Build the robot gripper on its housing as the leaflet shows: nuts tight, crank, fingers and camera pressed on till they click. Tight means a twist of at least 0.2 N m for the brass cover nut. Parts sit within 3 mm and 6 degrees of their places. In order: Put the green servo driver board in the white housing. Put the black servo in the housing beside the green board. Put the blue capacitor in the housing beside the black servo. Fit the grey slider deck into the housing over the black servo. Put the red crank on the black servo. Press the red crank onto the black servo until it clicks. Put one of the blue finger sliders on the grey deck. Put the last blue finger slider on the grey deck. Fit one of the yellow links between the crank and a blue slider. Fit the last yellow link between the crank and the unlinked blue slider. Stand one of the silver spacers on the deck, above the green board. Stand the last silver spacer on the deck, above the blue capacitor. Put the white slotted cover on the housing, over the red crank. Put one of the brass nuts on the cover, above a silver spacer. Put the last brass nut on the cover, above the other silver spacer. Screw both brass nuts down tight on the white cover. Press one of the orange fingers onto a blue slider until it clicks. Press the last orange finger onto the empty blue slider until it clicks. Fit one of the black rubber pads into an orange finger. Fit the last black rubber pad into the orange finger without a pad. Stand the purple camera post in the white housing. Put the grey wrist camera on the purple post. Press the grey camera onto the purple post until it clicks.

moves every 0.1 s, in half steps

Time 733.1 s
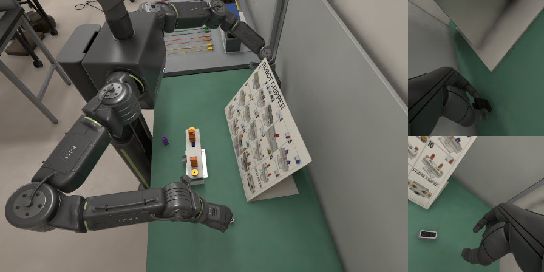C556 R498675295500600500600500493019t513517604i513562605m505537562r491534555l482532550e402618287 L569719462524597504486500599009t513477604i513446605m506463560r492466554l482467549e499637506

Lm500500497r500500498l501500498
Lr500500498l500500498
Lm500500497r500500498
Lt501492498r500500498l500500498
hold
L499498501m500499498r500500498l500499499
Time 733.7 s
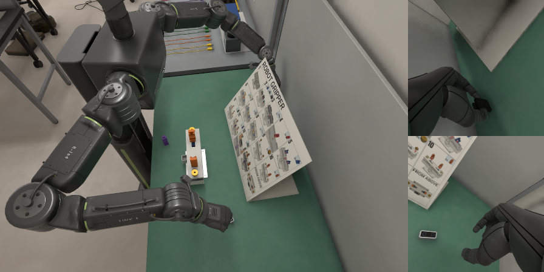C556 R498675295500600500600500493019t513517604i513562605m505537562r491534555l482532550e402618287 L569719462524597503486500599009t512476604i513446605m506464556r492466550l482467545e499637506

L499488501
L496472501
L489446503e494458525
L473424504499500501500t501493499r500499499l500499499e485440541
L446406509497498503500e468424561
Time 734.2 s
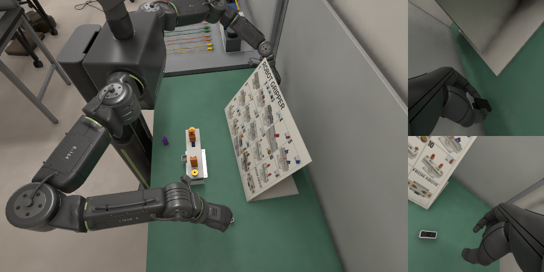C556 R498675295500600500600500493019t513517604i513562605m505537562r491534555l482532550e401618287 L568713462524597504486500599009t513476604i513446605m506463554r492466549l482466545e498632510

L419400513496498504500e449420574
L395402515494496506500e430422582
L381408515493496507500e416432582
L373412509e410442577
L368414502494498509500e403454570
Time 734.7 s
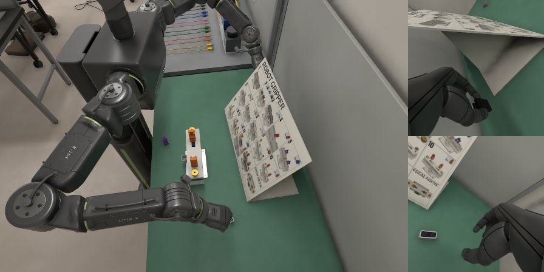C556 R498675295500600500600500493019t513517604i513562605m505537562r491534555l482532550e401618287 L548694465522598502484502599009t513476604i513446605m506463554r492465548l482465544e486618524

L368414494494498509500e398472560
L371414482e400486553
L380418462496500507500
L394420440
L420432410500502506500
